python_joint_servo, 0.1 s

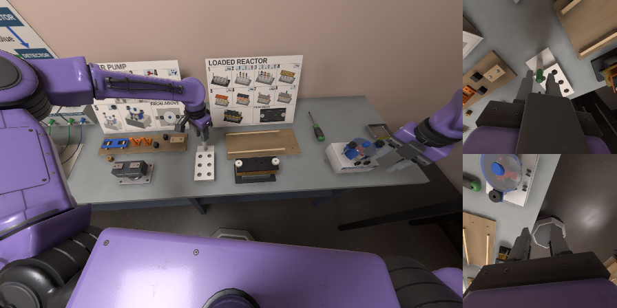R joints 136 96 61 119 44 135 25, 380 -427 208, 0 1 -100, -77 -64 -1, 38. L joints 125 30 44 100 -42 -72 35, 507 159 109, 0 0 -100, -59 -81 0, 28. Torso joints 779. Base. Head 5 59. Camera 118 6 619, 52 5 -85, 9 -100 0
right.servo_j([2.373, 1.679, 1.058, 2.081, 0.774, 2.353, 0.431])
right.gripper.move(0.038)
left.servo_j([2.180, 0.527, 0.761, 1.754, -0.726, -1.264, 0.603])
left.gripper.move(0.028)
torso.move(0.779)
base.move(0.000, 0.000, 0.000)
head.move(0.088, 1.023)

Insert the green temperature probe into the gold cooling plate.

right.servo_j([2.373, 1.679, 1.058, 2.082, 0.774, 2.354, 0.431])
left.servo_j([2.162, 0.522, 0.751, 1.754, -0.752, -1.231, 0.600])
